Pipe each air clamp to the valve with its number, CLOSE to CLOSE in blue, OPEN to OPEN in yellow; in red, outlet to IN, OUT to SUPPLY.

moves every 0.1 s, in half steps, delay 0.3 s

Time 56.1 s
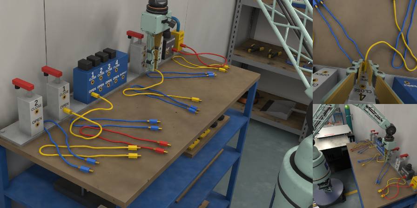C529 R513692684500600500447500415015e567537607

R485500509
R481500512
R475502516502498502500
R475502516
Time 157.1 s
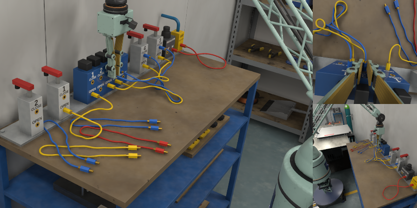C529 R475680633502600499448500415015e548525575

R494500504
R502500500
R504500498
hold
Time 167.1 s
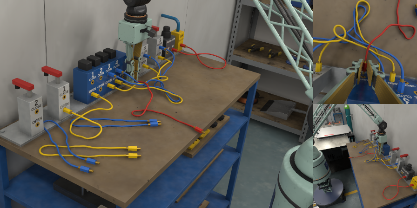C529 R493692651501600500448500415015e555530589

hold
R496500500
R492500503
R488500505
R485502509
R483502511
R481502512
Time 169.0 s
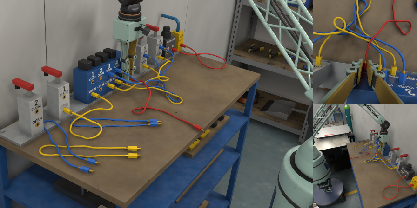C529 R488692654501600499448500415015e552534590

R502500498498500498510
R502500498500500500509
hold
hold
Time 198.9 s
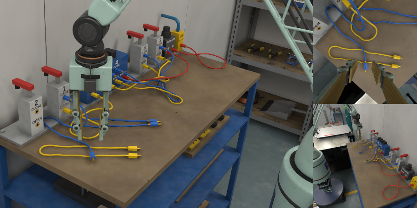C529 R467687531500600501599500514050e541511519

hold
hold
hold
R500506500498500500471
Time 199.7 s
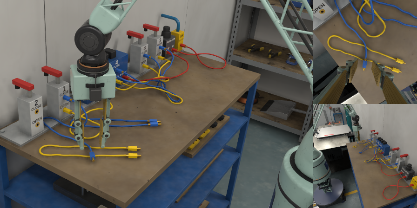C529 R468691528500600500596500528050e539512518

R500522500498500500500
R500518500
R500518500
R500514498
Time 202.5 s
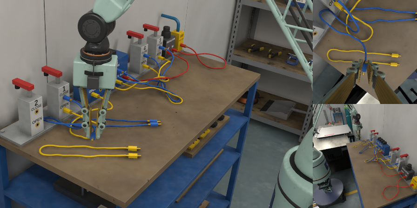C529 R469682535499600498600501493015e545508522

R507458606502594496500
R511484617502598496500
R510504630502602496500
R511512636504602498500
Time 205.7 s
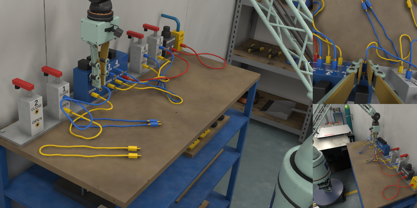C529 R464680610500600499448500415015e543523562

R485502511
hold
hold
R494502504
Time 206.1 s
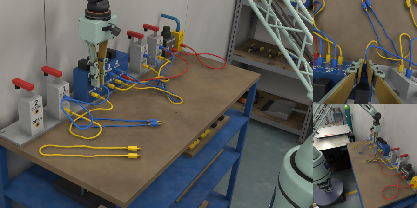C529 R462680611502600498448499415015e541525564

R502502500
R504502498
hold
hold
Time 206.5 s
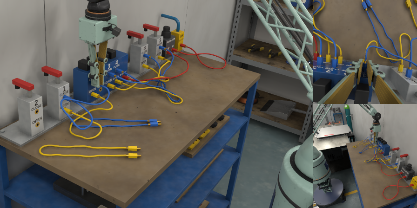C529 R462680611501600499448500415015e541524563

R502500500500500498510
R502500500500500500509
hold
R502500500
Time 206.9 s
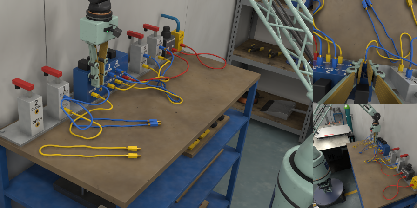C529 R462680611500600500448500415015e542523563

R502498498
R502490498
R509476493
R523462486500504500500
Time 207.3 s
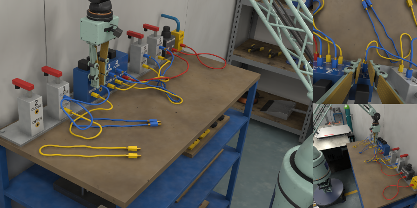C529 R463680611500600500448500415025e543523563

R538452471500514500500
R550452450500528498500
R551466434500546498525
R546486422500562498500
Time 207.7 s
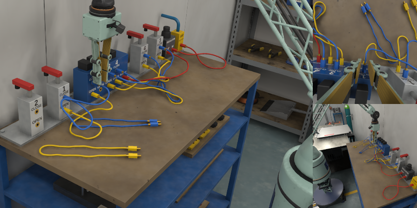C529 R466674609499600500446500416025e546519561

R537500417498572498500
R531510415496576498500
R528512420496576498500
R526514422496574498500
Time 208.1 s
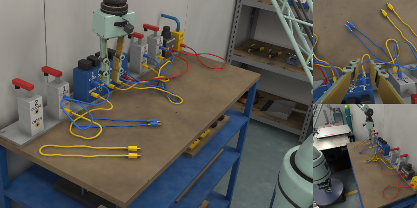C529 R476669595499600501419500441036e555509551

R524514422498574498500
R526514424498574498500
R524514424496572498500
R526514424496572498500
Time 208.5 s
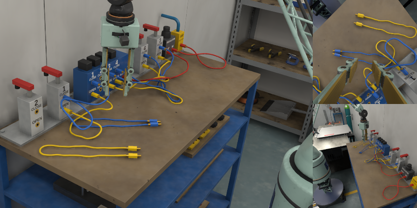C529 R482671578499600501400499492050e559504543

R524514424496572498500
R524516426498570498500
R524514426498570500500
R524518426498570500500
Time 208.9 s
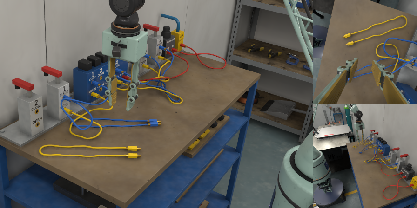C529 R488674562499600501410499545050e560501535

R524528428496572500500
R522540430496570500500
R521546436496562500500
R518550448496552498500
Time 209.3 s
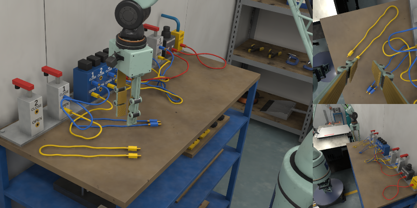C529 R493678547499600502445498583050e561498527

R511542465496536498500
R506530479498522500500
R503514490498512500500
R502506496498504500500
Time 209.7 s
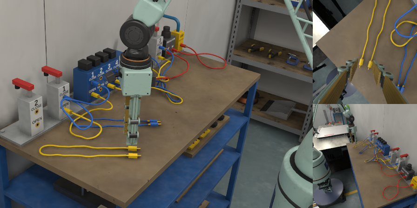C529 R497688535500600501484499599050e556500521

hold
hold
R502508500500500500479
R502518500
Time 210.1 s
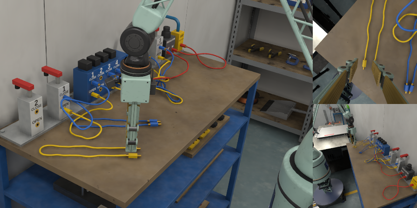C529 R498691532500600500492500600050e553502521

R502530500
R502538502
R502536500
R500528500
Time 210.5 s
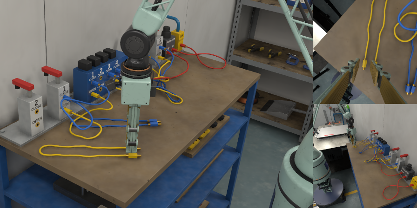C529 R498693532500600500492500600031e552503521

R500520500
R498514500
hold
R500500500
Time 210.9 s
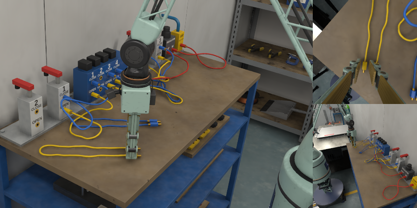C529 R499700532500600500492500600029e546507522

R500500500500500500472
hold
R500500500
hold
hold
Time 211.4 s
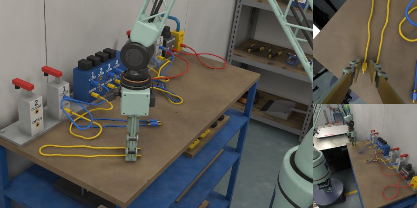C529 R498701532500600500492500600029e545509523

hold
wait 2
R500494500
R498484500500494500500
R490462503500480500500
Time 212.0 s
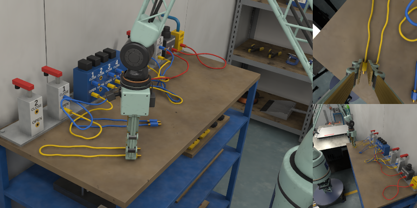C529 R498701533500600500492500600015e545509523

R476444504500464500500
R462424507500444500500
R451414510500428500500
R443412513500418498500
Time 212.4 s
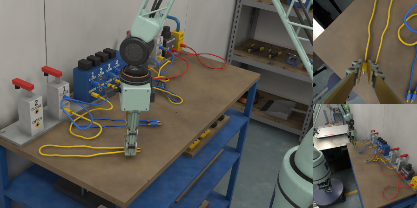C529 R497696533500600501482499598015e548506522

R437420513500416498500
R435432511500416498500
R429448514498414500500
R427464514498414502500
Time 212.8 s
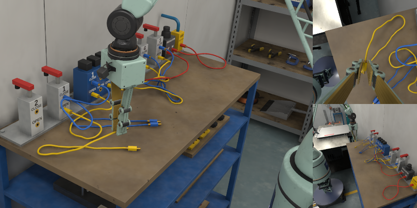C529 R487678535500600500435500576015e557500520

R421482516500416502500
R417494517500416502500
R413504517500416502500
R415508517500414502500
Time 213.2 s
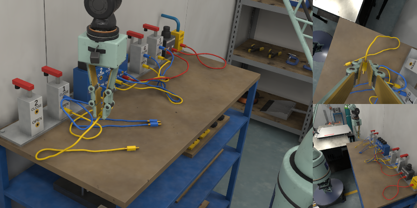C529 R472668537501600499403501523015e556501521

R415508515500416504500
R413512517500416504500
R413518519500418504500
R423536518500432504500
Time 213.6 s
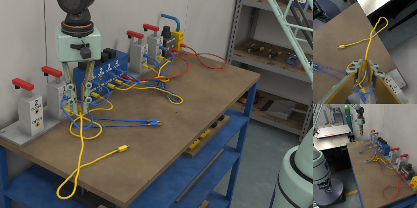C529 R454668541502600500408502462015e544509523

R437552517500450504500
R453570518500472506500
R467578517500490506500
R479574514
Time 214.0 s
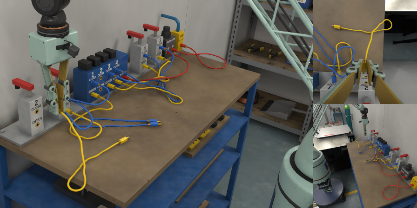C529 R437673544502600500441501419016e532519525

R485560509500500504500
R491538507
R494522504
hold
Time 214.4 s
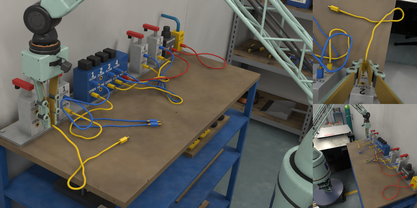C529 R431688547501600499448500415016e522530528

hold
hold
hold
R494502500
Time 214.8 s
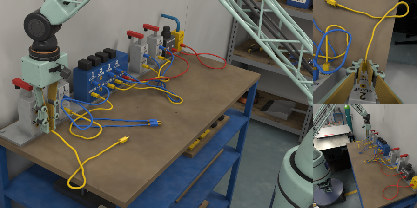C529 R430692548500600500448500415016e519533529

R488502503
R485502507
R487502509
R485502511
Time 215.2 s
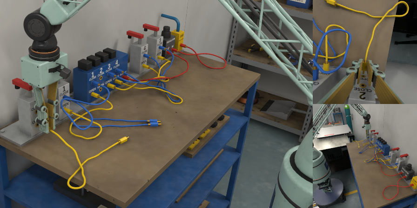C529 R429692548500600500448500415016e519533529

R481500512
R473500516
R473502516
R477502514
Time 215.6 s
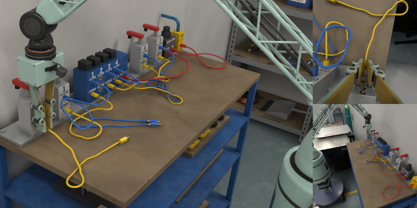C529 R427692549501600499448500415016e517535530

hold
hold
R494502502
R502502498
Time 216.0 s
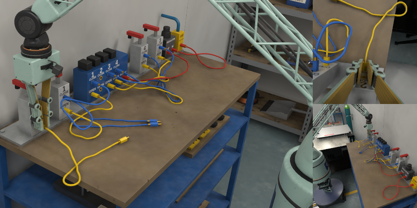C529 R424692551502600499448500415016e515538531

R504502498
R502500498
hold
hold
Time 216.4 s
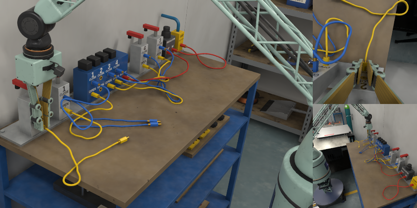C529 R424692551499600500448499415015e516536531

R502500500500500500510
R502500498500500500509
hold
R502500498
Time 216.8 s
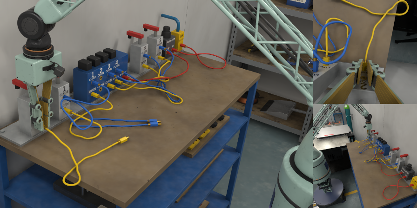C529 R424692551500600500448500415015e516536531

hold
hold
R500496500
R502490500
R506476496500502500500
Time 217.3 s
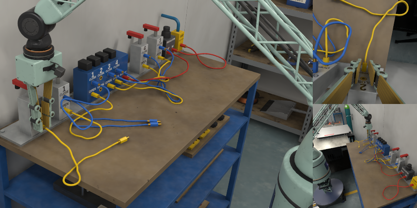C529 R425692550500600500448500415025e517536530

R513458491
R527438484500506500500
R540422479500512498500
R556424477500524498500
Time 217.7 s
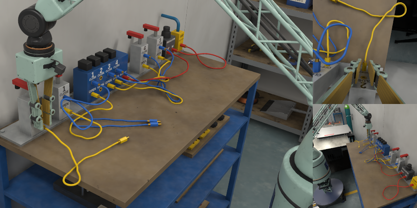C529 R425689550500600500447500415025e518535530

R571440482500540498500
R586466493498560498525
R597492504498576496500
R603512512498586496500
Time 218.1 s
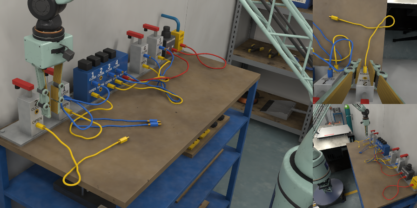C529 R435674546499600500437500423025e528523526

R601520514498590496500
R602522516498590496500
R600524516500590496500
R599530514500588496500
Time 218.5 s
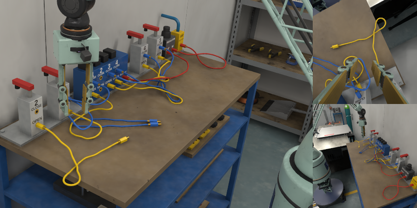C529 R455673547498600500405498468050e541511526

R593540513500582496500
R579550512500572496500
R561552509500556496500
R545546506500542496500
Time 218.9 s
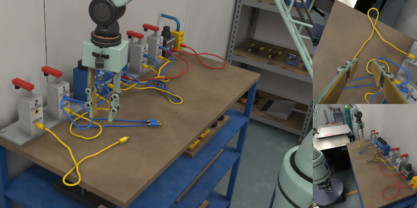C529 R476678550498600500405498532050e551505529

R528536504500526496500
R516522501500514498500
R508510501502506498500
hold
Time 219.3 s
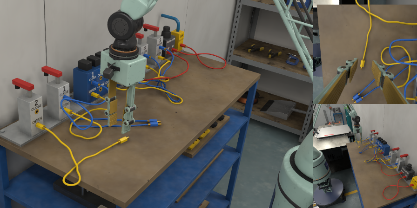C529 R488689552499600500425499566050e551506532

hold
hold
R500508500500500500479
R502518500
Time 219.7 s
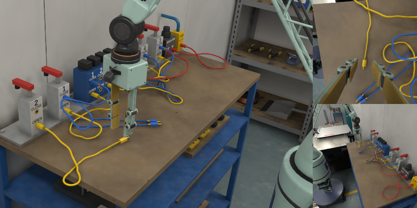C529 R489691552500600500428500569050e550507533

R502530500
R502536500500502500500
R500536500
R500530500
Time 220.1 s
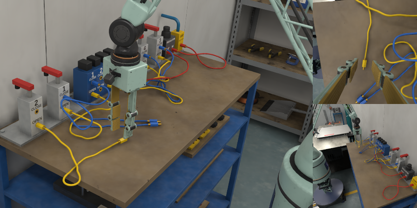C529 R489693552500600500428500569044e548508533

R500520500
R500512500
hold
hold
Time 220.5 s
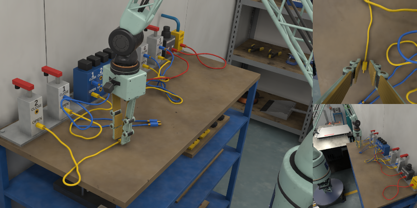C529 R489700552500600500428500570029e543512535

R500500500500500500471
hold
hold
hold
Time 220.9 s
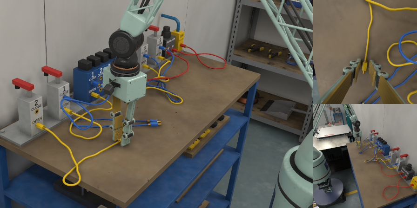C529 R489701552500600500428500570029e542513535

hold
hold
R500494500
R500486502500496500500
R501468508500488500500
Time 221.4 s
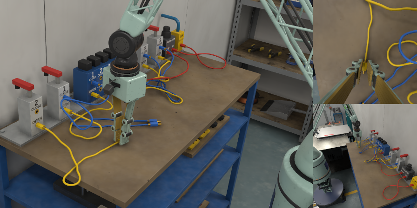C529 R489701552500600500428500570016e542513535

R497452518500478500500
R495430535498464500500
R494416549498450498500
R493406561500438498500
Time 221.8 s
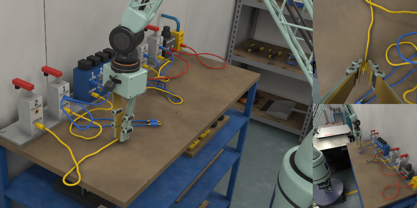C529 R489697554500600500424500565015e545511535

R490406571502432500500
R488422579502430498500
R489442585500430498500
R485468591502428498500
